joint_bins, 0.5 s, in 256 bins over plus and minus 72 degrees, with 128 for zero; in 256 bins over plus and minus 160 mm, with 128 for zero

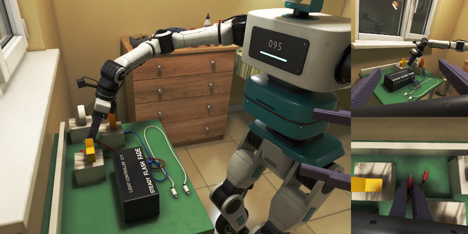R joints 74 42 -81 76 -117 68 57, 646 -292 825, 39 -4 -92, -30 -95 -8, 11. L joints -13 30 55 126 -57 87 -24, 335 292 1081, 52 -85 -7, -79 -51 34, 128. Torso joints 330. Base. Camera 769 523 1366, -43 -75 -50, -87 49 2

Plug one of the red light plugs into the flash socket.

126 142 126 187 117 148 164 1 128 128 128 128 128 128 128 255 128 128 128 128
